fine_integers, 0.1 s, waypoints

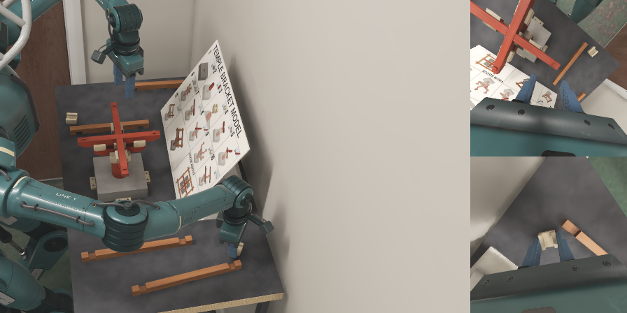R 605 -281 865, 9 -6 -99, -54 -84 0, 30. L 381 111 1078, -5 -3 -100, -35 94 -1, 47. Base. Camera 233 -1152 2200, 24 64 -73, 96 -24 11
60472,-28147,86498,29824,-8717,1578,2965,38111,11146,107806,5548,-30416,285,4748,0,0,0

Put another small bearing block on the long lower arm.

60441,-27990,89567,29900,-8685,1482,2470,41651,18175,106676,9001,-29282,424,4748,63,16,-4
